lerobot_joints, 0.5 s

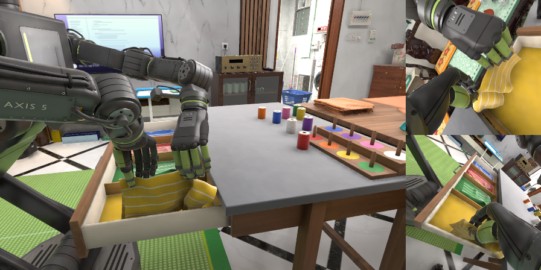R joints 84 70 -101 109 118 -57 -70, 370 -244 780, 0 0 -100, -9 100 0, 0, tips 16 42 122, 21 57 125, 4 56 124, -12 53 122, -28 55 109. L joints 77 -19 -81 36 97 -63 -61, 497 -225 787, 14 2 -99, 28 96 6, 0, tips 16 -42 122, 21 -56 125, 4 -55 124, -13 -52 122, -28 -54 109. Torso joints 312. Base. Camera 521 -692 1041, 1 94 -33, 100 -2 -2
{"right_j1.pos": 83.8, "right_j2.pos": 70.1, "right_j3.pos": -100.9, "right_j4.pos": 109.2, "right_j5.pos": 117.8, "right_j6.pos": -57.4, "right_j7.pos": -69.8, "right_grip.pos": 0, "right_thumb_x.pos": 16.1, "right_thumb_y.pos": 41.9, "right_thumb_z.pos": 122.5, "right_index_x.pos": 21.3, "right_index_y.pos": 56.7, "right_index_z.pos": 124.8, "right_middle_x.pos": 3.9, "right_middle_y.pos": 56.3, "right_middle_z.pos": 124.4, "right_ring_x.pos": -12.4, "right_ring_y.pos": 53.0, "right_ring_z.pos": 121.9, "right_little_x.pos": -27.7, "right_little_y.pos": 54.8, "right_little_z.pos": 109.0, "left_j1.pos": 76.7, "left_j2.pos": -19.2, "left_j3.pos": -81.2, "left_j4.pos": 35.8, "left_j5.pos": 96.6, "left_j6.pos": -62.5, "left_j7.pos": -61.3, "left_grip.pos": 0, "left_thumb_x.pos": 15.9, "left_thumb_y.pos": -42.5, "left_thumb_z.pos": 122.2, "left_index_x.pos": 21.4, "left_index_y.pos": -56.1, "left_index_z.pos": 125.0, "left_middle_x.pos": 4.0, "left_middle_y.pos": -54.6, "left_middle_z.pos": 123.9, "left_ring_x.pos": -12.6, "left_ring_y.pos": -51.7, "left_ring_z.pos": 121.9, "left_little_x.pos": -27.9, "left_little_y.pos": -53.6, "left_little_z.pos": 109.3, "t1.pos": 311.6, "forward.pos": 0.0, "left.pos": 0.0, "turn_left.pos": 0.0}

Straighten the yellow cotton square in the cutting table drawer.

{"right_j1.pos": 83.6, "right_j2.pos": 70.6, "right_j3.pos": -101.0, "right_j4.pos": 109.8, "right_j5.pos": 117.5, "right_j6.pos": -57.2, "right_j7.pos": -69.7, "right_grip.pos": 0, "right_thumb_x.pos": 16.7, "right_thumb_y.pos": 48.6, "right_thumb_z.pos": 120.1, "right_index_x.pos": 20.7, "right_index_y.pos": 52.0, "right_index_z.pos": 123.3, "right_middle_x.pos": 4.1, "right_middle_y.pos": 54.5, "right_middle_z.pos": 123.6, "right_ring_x.pos": -12.3, "right_ring_y.pos": 52.8, "right_ring_z.pos": 121.6, "right_little_x.pos": -27.7, "right_little_y.pos": 54.7, "right_little_z.pos": 109.0, "left_j1.pos": 75.5, "left_j2.pos": -19.2, "left_j3.pos": -81.4, "left_j4.pos": 36.0, "left_j5.pos": 96.0, "left_j6.pos": -61.7, "left_j7.pos": -61.5, "left_grip.pos": 0, "left_thumb_x.pos": 16.7, "left_thumb_y.pos": -48.4, "left_thumb_z.pos": 120.1, "left_index_x.pos": 20.9, "left_index_y.pos": -50.0, "left_index_z.pos": 122.9, "left_middle_x.pos": 4.0, "left_middle_y.pos": -54.5, "left_middle_z.pos": 123.9, "left_ring_x.pos": -12.6, "left_ring_y.pos": -51.6, "left_ring_z.pos": 121.9, "left_little_x.pos": -27.9, "left_little_y.pos": -53.6, "left_little_z.pos": 109.3, "t1.pos": 311.6, "forward.pos": 0.0, "left.pos": 0.0, "turn_left.pos": 0.0}
